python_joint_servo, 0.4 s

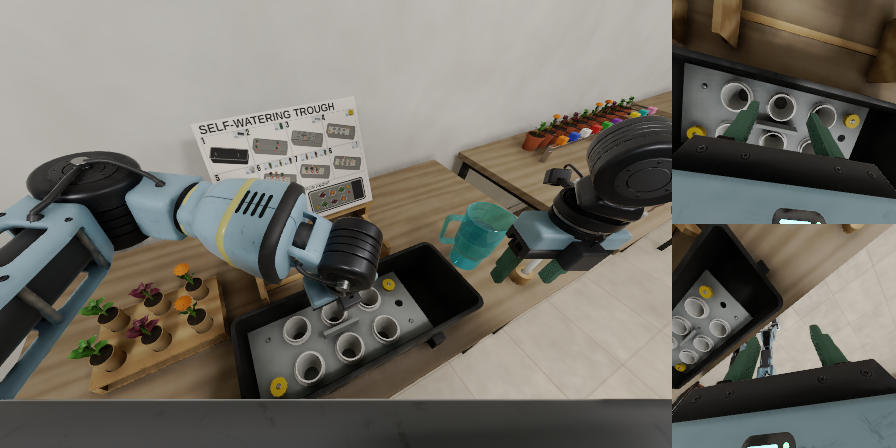R joints 117 70 -94 130 98 -93 60, 350 -303 1073, 1 0 -100, 0 -100 0, 69. L joints 103 10 -99 114 -107 92 -49, 367 5 971, 24 12 -96, 44 -90 0, 67. Torso joints 488. Base. Head 0 46. Camera 133 0 1412, 70 0 -72, 0 -100 0
right.servo_j([2.043, 1.217, -1.635, 2.261, 1.713, -1.626, 1.048])
right.gripper.move(0.069)
left.servo_j([1.806, 0.181, -1.734, 1.991, -1.868, 1.603, -0.861])
left.gripper.move(0.067)
torso.move(0.488)
base.move(0.000, 0.000, 0.000)
head.move(-0.001, 0.799)

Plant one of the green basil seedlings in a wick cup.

left.servo_j([1.825, 0.182, -1.713, 1.995, -1.841, 1.619, -0.865])
